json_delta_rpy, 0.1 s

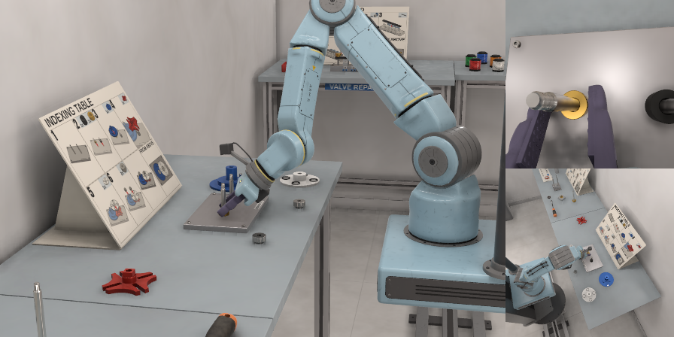R 529 69 829, 74 13 -66, 17 -98 0, 34. Base. Camera 82 1655 1387, 23 -93 -28, -97 -23 -2

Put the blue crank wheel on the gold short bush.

{"arm": {"position": {"x": -1.3, "y": -0.4, "z": 4.9}}}
